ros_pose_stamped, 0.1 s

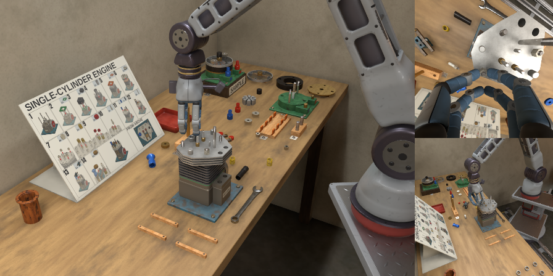R 747 -241 186, 1 8 -100, 10 99 9, 10, tips 18 -13 143, 18 13 145, -18 7 144, -18 -7 143. Base. Camera 752 757 761, -4 -85 -52, -100 5 0
pose: {position: {x: 0.7469, y: -0.2406, z: 0.1864}, orientation: {x: 0.052, y: 0.998, z: 0.043, w: 0.005}}
gripper: {position: 0.0097}
thumb: {thumb_x: 0.0181, thumb_y: -0.0130, thumb_z: 0.1433}
index: {index_x: 0.0184, index_y: 0.0126, index_z: 0.1445}
middle: {middle_x: -0.0184, middle_y: 0.0068, middle_z: 0.1435}
ring: {ring_x: -0.0184, ring_y: -0.0069, ring_z: 0.1434}
base: {forward: 0.0000, left: 0.0000, turn_left: 0.000}

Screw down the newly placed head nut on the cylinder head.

pose: {position: {x: 0.7463, y: -0.2415, z: 0.1864}, orientation: {x: 0.069, y: 0.997, z: 0.043, w: 0.005}}
gripper: {position: 0.0000}
thumb: {thumb_x: 0.0181, thumb_y: -0.0100, thumb_z: 0.1428}
index: {index_x: 0.0184, index_y: 0.0026, index_z: 0.1400}
middle: {middle_x: -0.0184, middle_y: -0.0002, middle_z: 0.1405}
ring: {ring_x: -0.0184, ring_y: -0.0004, ring_z: 0.1404}
